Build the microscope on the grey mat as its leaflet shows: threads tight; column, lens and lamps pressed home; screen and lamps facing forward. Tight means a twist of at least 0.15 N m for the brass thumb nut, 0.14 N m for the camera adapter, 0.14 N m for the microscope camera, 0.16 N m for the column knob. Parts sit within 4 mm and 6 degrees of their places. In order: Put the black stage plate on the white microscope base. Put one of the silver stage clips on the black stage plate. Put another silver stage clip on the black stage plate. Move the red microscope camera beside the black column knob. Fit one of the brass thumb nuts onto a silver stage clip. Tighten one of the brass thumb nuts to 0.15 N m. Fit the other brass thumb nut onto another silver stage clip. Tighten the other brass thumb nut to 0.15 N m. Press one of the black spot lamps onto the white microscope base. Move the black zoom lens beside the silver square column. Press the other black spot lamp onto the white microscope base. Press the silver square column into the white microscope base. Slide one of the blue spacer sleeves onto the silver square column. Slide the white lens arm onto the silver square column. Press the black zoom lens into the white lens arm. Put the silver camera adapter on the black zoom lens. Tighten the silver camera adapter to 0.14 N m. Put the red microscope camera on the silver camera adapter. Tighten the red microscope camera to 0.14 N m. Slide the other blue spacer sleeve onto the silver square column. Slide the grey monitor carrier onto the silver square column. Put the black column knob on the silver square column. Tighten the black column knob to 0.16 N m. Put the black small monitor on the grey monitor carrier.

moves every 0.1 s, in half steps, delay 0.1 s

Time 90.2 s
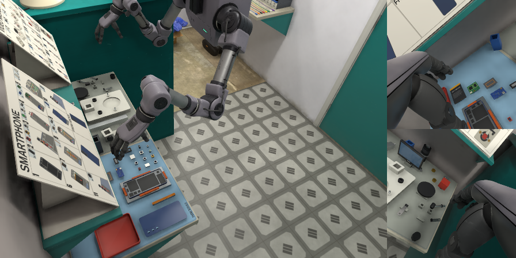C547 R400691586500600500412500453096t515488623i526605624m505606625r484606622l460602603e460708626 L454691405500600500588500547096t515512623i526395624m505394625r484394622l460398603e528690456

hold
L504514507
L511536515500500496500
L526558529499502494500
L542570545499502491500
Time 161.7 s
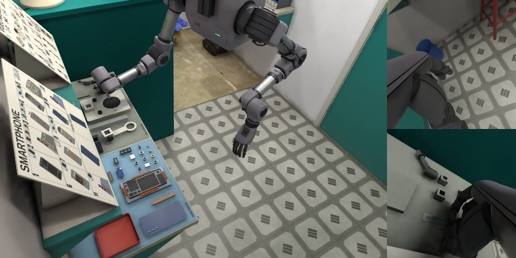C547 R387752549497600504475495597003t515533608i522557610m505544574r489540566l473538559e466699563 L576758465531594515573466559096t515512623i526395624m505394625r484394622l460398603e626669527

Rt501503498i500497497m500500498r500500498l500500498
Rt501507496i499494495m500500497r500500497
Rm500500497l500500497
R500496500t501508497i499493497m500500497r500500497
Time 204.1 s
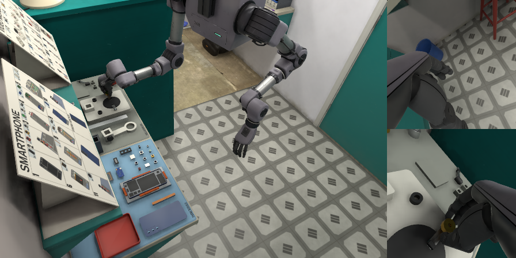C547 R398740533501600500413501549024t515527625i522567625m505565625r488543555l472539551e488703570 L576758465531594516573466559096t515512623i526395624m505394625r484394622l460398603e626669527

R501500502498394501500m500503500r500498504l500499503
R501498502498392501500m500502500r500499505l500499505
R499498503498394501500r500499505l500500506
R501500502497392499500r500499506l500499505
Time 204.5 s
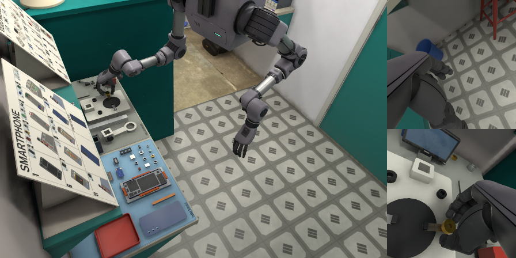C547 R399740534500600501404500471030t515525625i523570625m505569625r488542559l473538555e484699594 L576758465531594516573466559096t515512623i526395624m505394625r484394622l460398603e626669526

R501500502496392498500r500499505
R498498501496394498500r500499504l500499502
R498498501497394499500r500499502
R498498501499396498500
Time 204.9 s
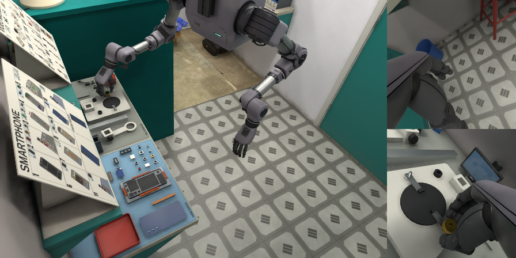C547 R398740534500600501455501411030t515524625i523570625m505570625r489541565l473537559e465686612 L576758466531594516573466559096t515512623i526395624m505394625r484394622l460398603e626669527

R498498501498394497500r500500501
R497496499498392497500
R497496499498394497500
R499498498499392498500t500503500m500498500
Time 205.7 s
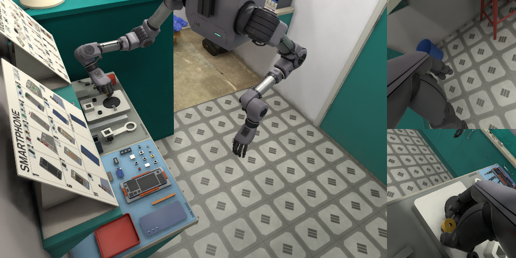C547 R398740534500600499587500451022t515529625i522567626m505565625r489540566l473537559e444687581 L576758465531594515573466559096t515512623i526395624m505394625r484394622l460398603e626669527

Rt500501500i499493500m500495500
Rt501503499i500499499m500499499
R501500502503508501500t501508497i500497498m500497498r500500499
R499500503503544501500t502514496i500496498m500496498r500500497l500500498
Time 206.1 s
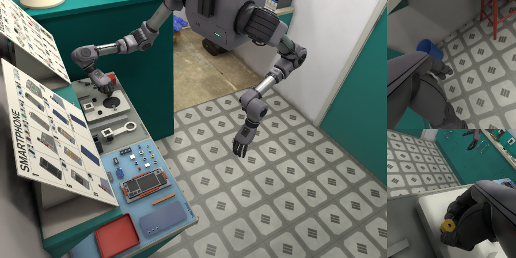C547 R398740534500600499589499455020t514529625i522564626m505563626r489540566l473537559e444687581 L576758465531594515573466559096t515512623i526395624m505394625r484394622l460398603e626669527

R501500502500584500500t501511497
R501500502500602500500t502511497r500500497l500500497
R503500501500606500500t502511497i499494498m500494498r500500497
R503500501498608501500t502512497i499493498m500493497l500500498
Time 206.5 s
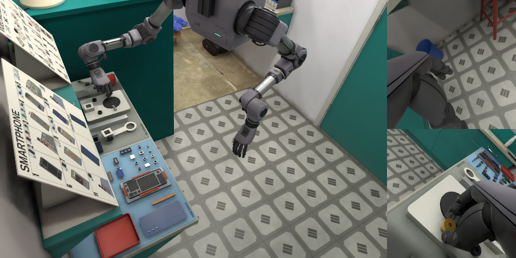C547 R398740534500600502546501411018t514532624i522565626m505563625r489540563l473537557e451684602 L576758465531594516573466559096t515512623i526395624m505394625r484394622l460398603e626669526

R503500501498606501500r500500497l500500498
R503500498498606501500r500501497l500500498
R503500498497606502500l500501498
R502500499497608502500m500494498r500501497l500501498
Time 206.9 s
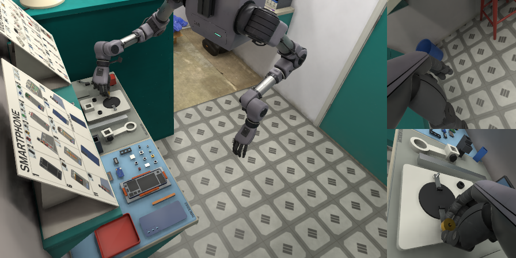C547 R398740534501600501469501405018t514531624i522565625m505563625r488541559l473537554e466686612 L576758466531594516573466559096t515512623i526395624m505394625r484394622l460398603e626669527

R501500497499608503500
R501500497501606502500
R501500497501608502500r500501499l500501499
R499500498501608502500
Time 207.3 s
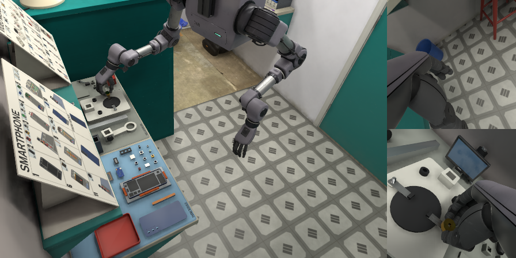C547 R399740534501600499410501456018t514531624i522564625m505563625r488542556l473538553e484699594 L576758465531594515573466559096t515512623i526395624m505394625r484394622l460398603e626669527

R498500497503608501500
R498500497503608501500t503513496l500501499
R498500497503608501500
R499500498503608501500
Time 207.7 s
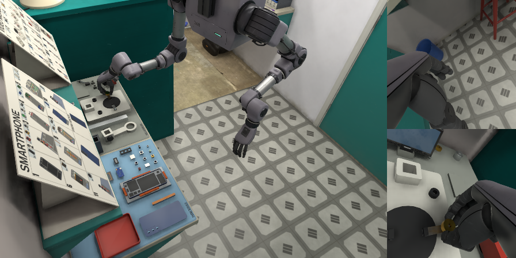C547 R399740534501600499406501535017t514531624i522564625m505562625r488543556l472540551e487703570 L576758465531594515573466559096t515512623i526395624m505394625r484394622l460398603e626669527

R497500499502608499500t502510497i500496499m500496498
R496500498502608499500t500504500i500499500m500499500
R497500499504592500500t499500500i500501500m500501500
R499498498502520499500t500499500
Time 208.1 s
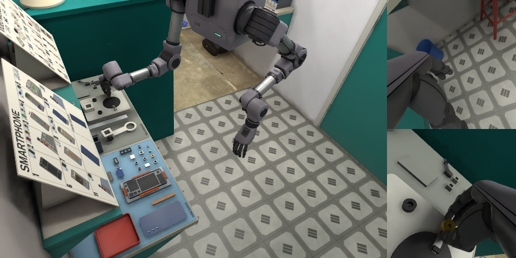C547 R398740534500600499459501591019t514530625i522564625m505563625r488543556l472540551e475700554 L576758465531594515573466559096t515512623i526395624m505394625r484394622l460398603e626669527

R500500500502438499500i500501500m500501500
R504502502500402500500t501499500i500502500
R502500499500392500500t500498500i500503500m500503500
R500500500500392500500t500494500i501506500m500506500r500499503l500499503
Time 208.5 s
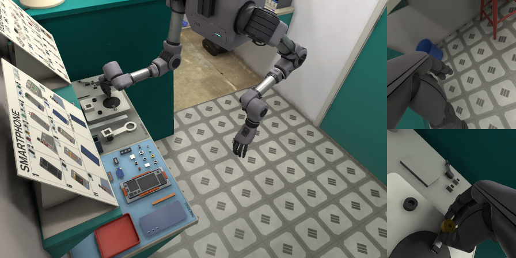C547 R398740534501600500424501565022t514528625i522566625m505564625r488543556l472540551e486703565 L576758465531594516573466559096t515512623i526395624m505394625r484394622l460398603e626669527

R501500502498394501500t501495500i500504500r500498506l500499504
R501500502498392501500i500502500m500503500r500497507l500499504
R501498502498394501500i500499500r500499506l500499505
R500498500497392499500r500500504
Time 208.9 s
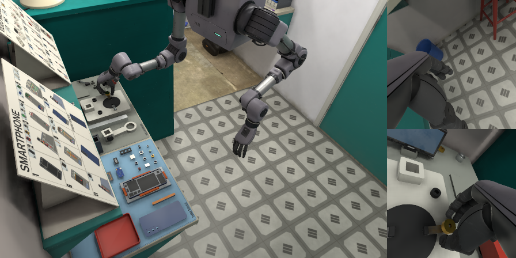C547 R398740534501600501400501491032t515524625i523570625m505570625r489540562l473539555e487701587 L576758465531594516573466559096t515512623i526395624m505394625r484394622l460398603e626669526

R499498503497392499500l500499504
R499500503497394499500r500500502
R500500500496392498500
R498498501496394498500t500501500
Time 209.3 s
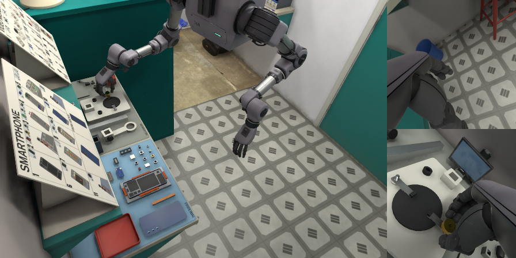C547 R399741534500600501438501422032t515523625i522569625m505570625r489540566l473538560e471690609 L576758466531594516573466559096t515512623i526395624m505394625r484394622l460398603e626669526

R498496501497394499500
R498498501499394498500
R498498501498394497500
R497498499498392497500
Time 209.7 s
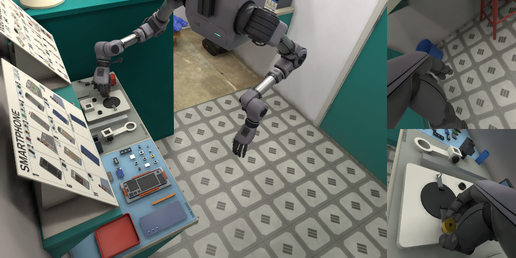C547 R398741534499600501512501401031t515524625i522569625m505570625r489540566l473538560e453683607 L576758466531594516573466559096t515512623i526395624m505394625r484394622l460398603e626669527

R497498499499392498500t500503500i500499500m500498500
R501498497501392497500t500506500i500495500m500495500
R501498497502398496500m500495500
R501496497502438496500t500506500i500495500m500495500
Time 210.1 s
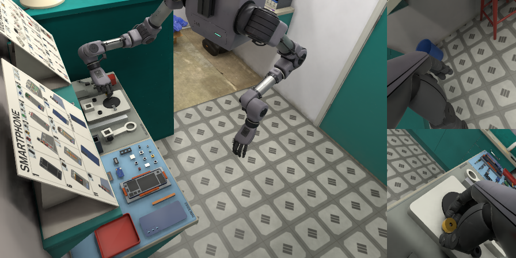C547 R398741534499600499580500440024t515528625i522567625m505567625r489540566l473538560e445687584 L576758465531594515573466559096t515512623i526395624m505394625r484394622l460398603e626669527

R502496499501478497500t500505500i500495500m500495500
R501500502502496499500t500500499i500499500m500495500
R500500500t500504499i500498500m500499500
Rt501509497i500496498m500497498r500500499l500500499
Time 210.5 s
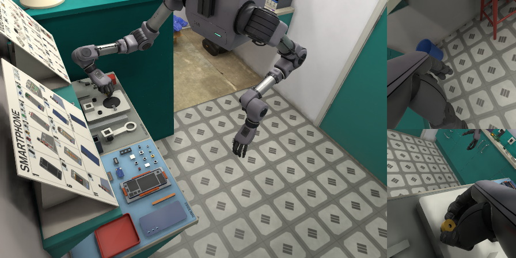C547 R398740534500600499589500455020t515529625i522565626m505563626r489540566l473538560e444687580 L576758465531594515573466559096t515512623i526395624m505394625r484394622l460398603e626669527

Rt501514496i500494498m500496497r500500497l500500497
hold
R500500500500524500500m500495498r500500497
R501500502500566500500r500500497l500500498
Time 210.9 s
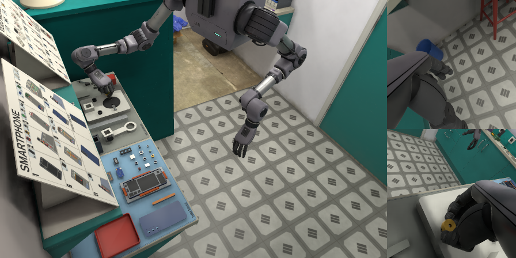C547 R398740534500600500588500453018t515531624i522564625m505563625r489540564l473538557e444687582 L576758465531594515573466559096t515512623i526395624m505394625r484394622l460398603e626669527

R501500502500596500500t501513497i499494499l500500498
R501500502500606500500i499493498m500494498r500500497l500500498
R503500501500608500500r500500497l500500498
R502500499498606501500l500501498
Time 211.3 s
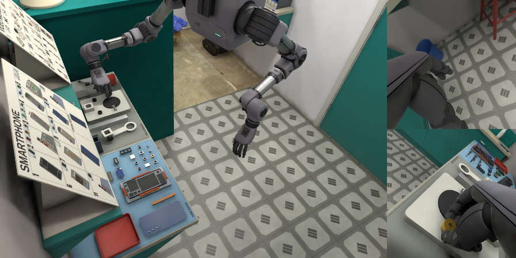C547 R398740534500600501538501407017t514532624i522564625m505564625r489540560l473538555e452684605 L576758466531594516573466559096t515512623i526395624m505394625r484394622l460398603e626669527

R502500499498610501500t503513496r500501497l500501498
R502500499498606501500
R501500497499606503500l500501498
R501500497499606503500r500501499
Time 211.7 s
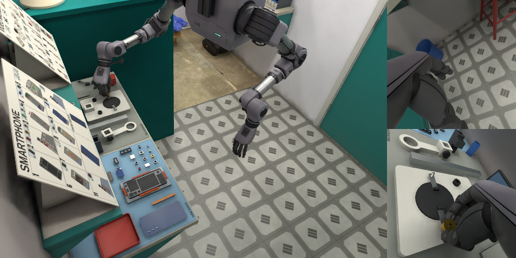C547 R398740534502600500460501409017t515531624i522564625m505563625r488541557l473539553e468688611 L576758466531594516573466559096t515512623i526395624m505394625r484394622l460398603e626669527

R501500497499608503500
R499500498501606502500
R499500498503608501500
R499500498503608501500
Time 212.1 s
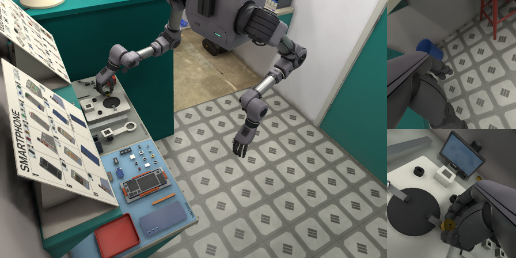C547 R399740534501600499406501465017t515531624i522564625m505563625r488542556l472539551e485700591 L576758465531594515573466559096t515512623i526395624m505394625r484394622l460398603e626669527

R499500498504610502500
R499500498504606502500
R499500498503608501500
R497500499502608499500
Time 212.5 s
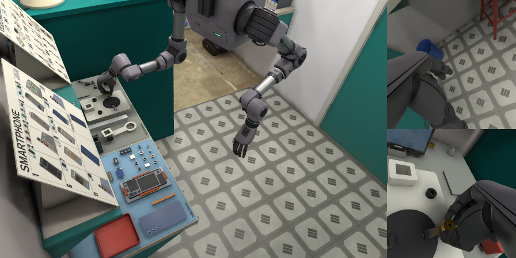C547 R398740534500600499410501544017t515531624i522564625m505562625r488542556l472539551e487703567 L576758465531594515573466559096t515512623i526395624m505394625r484394622l460398603e626669527

R497500499503606498500t501507498i500497499m500497499
R497500499503608498500t501500500i500501500m500500501
R499498498t500499500m500501500
R500498500502476499500i500501500
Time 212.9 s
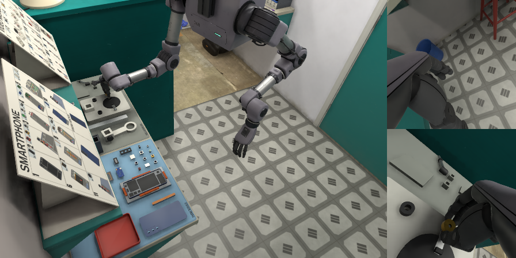C547 R398740533500600499465501594020t515530625i522564625m505564626r488542556l472539551e475700554 L576758465531594515573466559096t515512623i526395624m505394625r484394622l460398603e626669527

R503502501502414499500t500499500i500501500m500501499
R503502501501394502500i500502500
R500500500500394500500t500495500i500505500m500505500
R501498502500392500500i501505500m500506500r500499505l500499504
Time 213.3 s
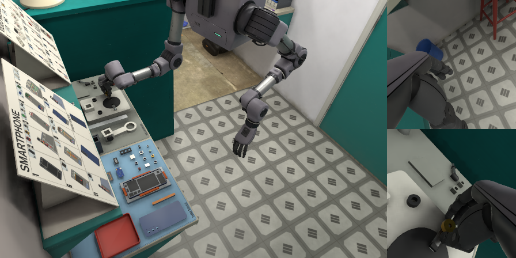C547 R398741533501600500418501557022t515528625i522566625m505565625r488542556l472539551e487703567 L576758465531594516573466559096t515512623i526395624m505394625r484394622l460398603e626669527

R501498502498394501500i500503500m500504500r500498506
R501500502498392501500r500498507l500499505
R501500502498392501500r500499505l500499505
R501498502497394499500r500500504
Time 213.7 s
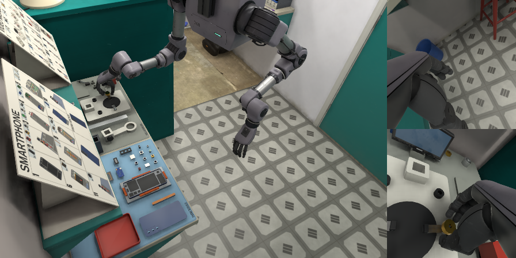C547 R398741534500600501402501482031t515524625i523570625m505570625r489540563l473538556e486700590 L576758465531594516573466559096t515512623i526395624m505394625r484394622l460398603e626669526

R501498502497392499500
R499500503497392499500
R499500503497392499500
R498498501498392497500
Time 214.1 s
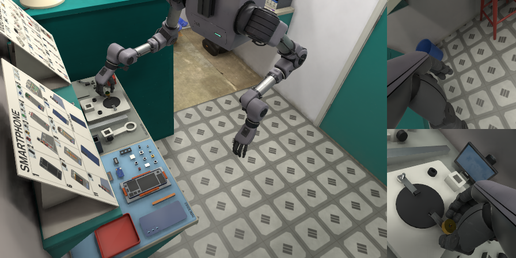C547 R399741534500600501445501416032t515524625i523570625m505570625r489540566l473538559e468688611 L576758466531594516573466559096t515512623i526395624m505394625r484394622l460398603e626669526

R498498501498392497500
R496498500499392498500
R498498501499392498500
R499498498498394497500
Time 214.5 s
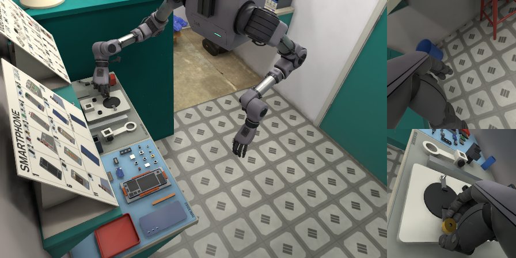C547 R398741534499600501522501402032t515524625i523570625m505570625r489540566l473538559e452684605 L576758466531594516573466559096t515512623i526395624m505394625r484394622l460398603e626669527

R499498498498392497500t500505499i500497500m500497500
R499498498501390497500t500506499i500496500m500496500
R499496498501416497500t500506500i500496500m500496500
R501496497501460497500i500496500m500496500
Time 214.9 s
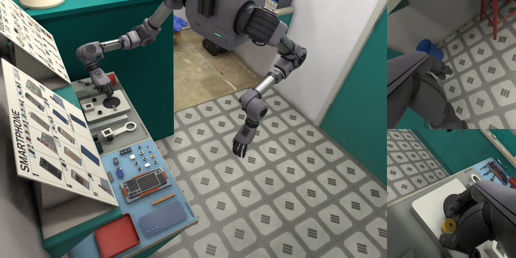C547 R398740534499600499584500446024t515528624i522567625m505567625r489540566l473538559e444687582 L576758465531594515573466559096t515512623i526395624m505394625r484394622l460398603e626669527

Rt500503500i500496500m500496500
Rt500499500i500496500m500496500
Rt500501500i500499500m500499500
R501502502503524501500t501507498i500498499m500499499r500500499
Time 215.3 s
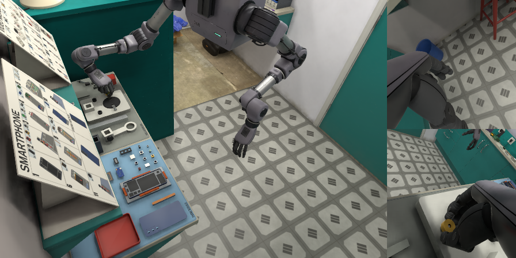C547 R398740534500600499589499455021t515528625i522564626m505563625r489540566l473538559e444687580 L576758465531594515573466559096t515512623i526395624m505394625r484394622l460398603e626669527

R499502503503566501500t501513497i500496499m500497499r500500497l500500498
R500502504500596500500t501514496i500495498m500495498
R501500502498606501500t502511497i500494498r500500497l500500497
R503500501498604501500i499493498m500493497r500500497
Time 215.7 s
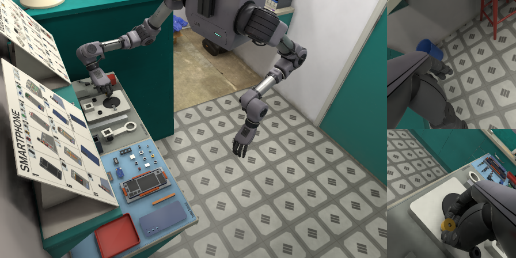C547 R398740534500600501555501417018t514532624i522565625m505564625r489540563l473538557e449685599 L576758466531594516573466559096t515512623i526395624m505394625r484394622l460398603e626669526

R502500499497608499500l500500498
R502500499497606499500t502511497m500494498r500500497l500500498
R503500498498606501500
R503500498499608503500t501511497r500501497l500501498
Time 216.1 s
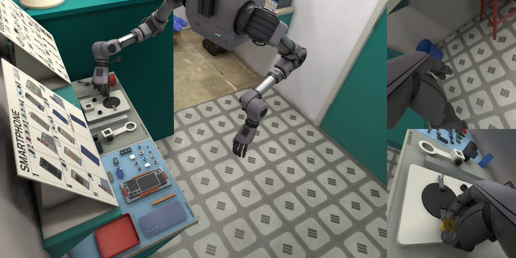C547 R398740534501600501478501402018t515531624i522565625m505563625r489540560l473538555e463685612 L576758466531594516573466559096t515512623i526395624m505394625r484394622l460398603e626669527

R501500497499606503500
R501500497501608502500r500501498l500501498
R501500497501608502500
R499500498501608502500r500501499l500501498
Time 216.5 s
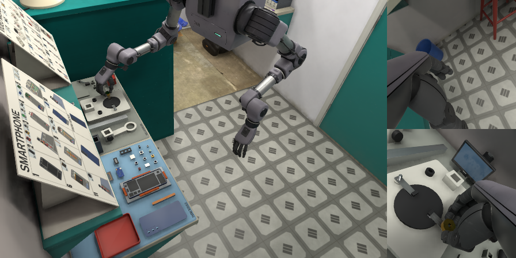C547 R399740534501600500415501448018t514531624i522564625m505563625r488541557l473539553e482698597 L576758465531594515573466559096t515512623i526395624m505394625r484394622l460398603e626669527

R499500498503608501500
R499500498503608501500
R498500497503608501500
R499500498503606501500
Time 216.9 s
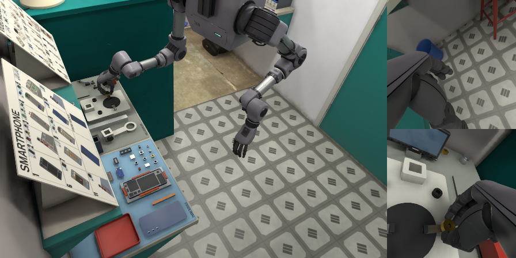C547 R398740534501600498403501525018t514531624i522564625m505562625r488542556l472539551e488703573 L576758465531594515573466559096t515512623i526395624m505394625r484394622l460398603e626669527

R499500498503608501500
R497500499504608500500t501506498i500497499m500498499
R497500499503606498500t501500500i500500501m500499500
R497498499502558499500t500499500i500501500m500501500
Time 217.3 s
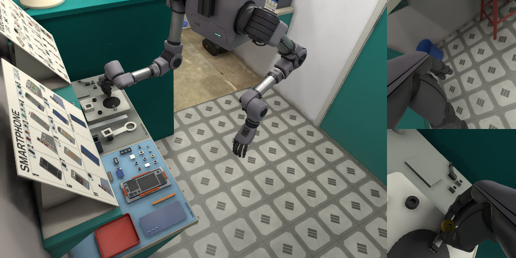C547 R398740534500600499451501587018t514530624i522564625m505563625r488542556l472539551e477701555 L576758465531594515573466559096t515512623i526395624m505394625r484394622l460398603e626669527

R500498500502476499500i500501500
R503500501502416499500i500502500m500501500
R503502501500398500500t500499500i500502500
R500500500500392500500t500495500i500505500m500505500
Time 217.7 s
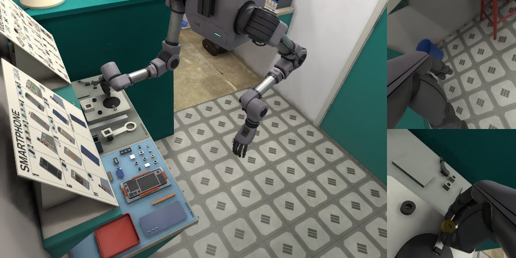C547 R398740534501600500432501573022t514529624i522566625m505564625r488542556l472539551e484702563 L576758465531594516573466559096t515512623i526395624m505394625r484394622l460398603e626669527

R501498502498392501500m500506500r500499504l500499504
R501500502498392501500t501496500i500503500m500504500r500498506l501498505
R501500502498392501500t501499500r500498507l501498506
R501498502498392501500r500499505l500499505
